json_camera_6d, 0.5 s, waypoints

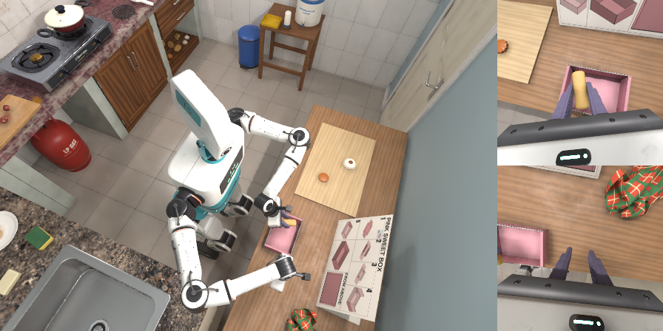R 120 466 1144, -1 48 88, -39 80 -45, 40. L 179 267 1294, 46 46 76, -6 87 -49, 31. Base. Camera 1356, 0 -49 -87
{"right": {"position": [0.120, 0.466, 1.144], "rotation": [0.920, 0.347, -0.183, -0.392, 0.804, -0.448], "gripper": 0.040}, "left": {"position": [0.179, 0.267, 1.294], "rotation": [0.884, -0.182, -0.431, -0.058, 0.872, -0.487], "gripper": 0.031}, "base": [0.000, 0.000, 0.000]}

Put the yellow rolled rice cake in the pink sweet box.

{"right": {"position": [0.120, 0.467, 1.144], "rotation": [0.920, 0.347, -0.183, -0.392, 0.804, -0.447], "gripper": 0.040}, "left": {"position": [0.179, 0.285, 1.327], "rotation": [0.884, -0.183, -0.431, -0.058, 0.871, -0.488], "gripper": 0.029}, "base": [0.000, 0.000, 0.000]}
